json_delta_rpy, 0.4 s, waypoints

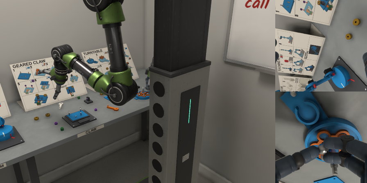R 410 -301 48, 18 19 -97, -87 49 -7, 5, tips 0 -12 129, 12 12 131, -12 9 130. L 464 341 232, 80 21 -56, -54 -14 -83, 126, tips 0 75 145, 12 -74 147, -12 -74 147. Base. Camera -733 751 692, 70 -59 -39, -65 -76 -1

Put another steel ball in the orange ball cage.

{"right": {"position": {"x": 1.4, "y": 1.5, "z": -7.9}, "grip": 0.00, "thumb": {"thumb_x": 0.0, "thumb_y": 2.5, "thumb_z": -0.8}, "index": {"index_x": 0.0, "index_y": -3.4, "index_z": -1.6}, "middle": {"middle_x": 0.0, "middle_y": -1.0, "middle_z": -0.6}}, "base": {"forward": -0.2, "left": 0.0, "turn_left": 0.0}}
